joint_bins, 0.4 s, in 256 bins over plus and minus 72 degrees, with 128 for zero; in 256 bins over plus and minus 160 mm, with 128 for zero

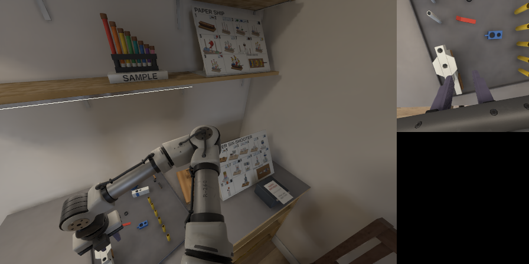R joints 10 106 -97 133 92 -74 -95, 451 301 140, 6 4 -100, 61 -79 1, 34. Torso joints 684. Base. Head 0 31. Camera 260 0 698, 85 0 -52, 0 -100 0

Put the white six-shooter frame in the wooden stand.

117 126 126 123 133 127 132 79 128 128 128 128 128 128
